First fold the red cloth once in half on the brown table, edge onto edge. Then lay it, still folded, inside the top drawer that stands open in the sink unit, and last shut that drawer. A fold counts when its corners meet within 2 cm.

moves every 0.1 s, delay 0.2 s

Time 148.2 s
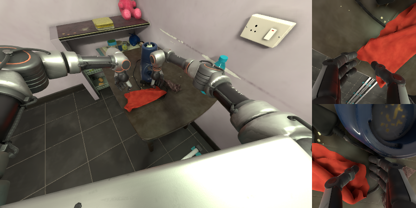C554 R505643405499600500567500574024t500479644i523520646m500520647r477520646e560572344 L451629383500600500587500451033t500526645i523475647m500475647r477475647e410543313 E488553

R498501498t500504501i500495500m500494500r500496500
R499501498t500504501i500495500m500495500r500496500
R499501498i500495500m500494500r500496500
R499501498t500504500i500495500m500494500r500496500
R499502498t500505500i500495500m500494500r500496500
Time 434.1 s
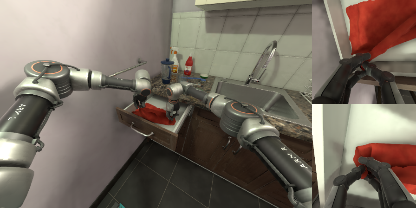C536 R533630393505599512401504513000t500495644i523497644m500511650r477498644e576562317 L476607396481595525566531432000t500505644i523506644m500489649r477505644e418533334 E509536

hold
hold
hold
hold
hold
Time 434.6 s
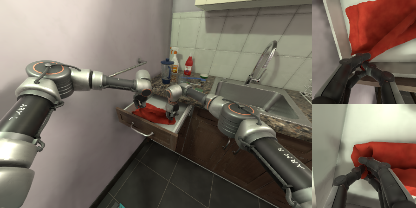C536 R533632395505599515400504508000t500495644i523497644m500511650r477498644e575563317 L476607396481595525566531432000t500505644i523506644m500489649r477505644e418533334 E509536

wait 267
R499500503501504500500 L499499501
R498500506503508501500 L498499502500501500500
R496500509505511502500 L498499504
R495500512506513502500 L498499505500501500500
R494500513507515502500 L497499506501502500500
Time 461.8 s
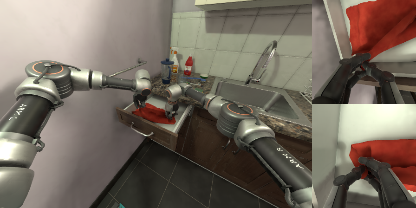C536 R532632398505598519402502518000t500495644i523497644m500511650r477498644e573563317 L476607397481595525565531431000t500505644i523506644m500489649r477505644e418533334 E509536

R494501512507515503500 L496499507
R495503510506513503500 L496499507
R497505508505511502500 L498499506500501500500
R499505506504508501500 L498499505
R499504503502506501500 L498499504
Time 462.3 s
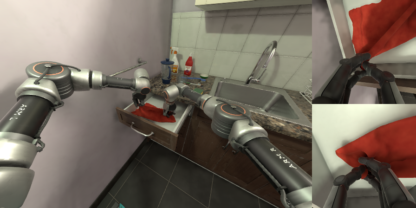C536 R530633404507596527409495540000t500495644i523497644m500511650r477498644e569564317 L474607401482595526564532430000t500505644i523506644m500489649r477505644e418534334 E509536

R499503501 L499499503
hold
L500500500
hold
hold
hold
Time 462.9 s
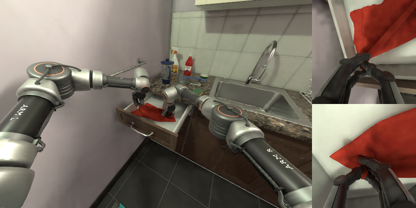C536 R529635405507595529412493547000t500495644i523497644m500511650r477498644e566565317 L473606402482595526564532430000t500505644i523506644m500489649r477505644e418534334 E509536

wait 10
R502494496499500500500 L501498499
R503488492498499500500 L501497498
R505483489497498500500 L502495497
R505479487495498500500 L502495497
R505476485494498500500 L502494497
